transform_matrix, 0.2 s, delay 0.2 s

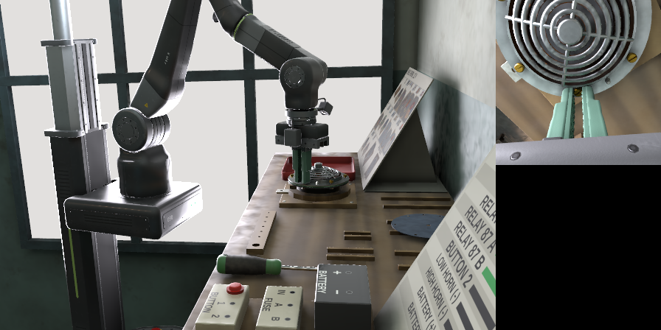R 545 -113 64, 0 0 -100, 96 -30 0, 8. Base. Camera 893 -1253 378, -38 90 -23, 92 38 -4
matrix: 0.296 0.955 -0.001 0.545 0.955 -0.296 -0.002 -0.113 -0.002 0.000 -1.000 0.064; gripper: 0.008
base: 0.000 0.000 0.000

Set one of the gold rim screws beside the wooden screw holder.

matrix: 0.296 0.955 0.000 0.545 0.955 -0.296 -0.002 -0.113 -0.002 0.001 -1.000 0.076; gripper: 0.000
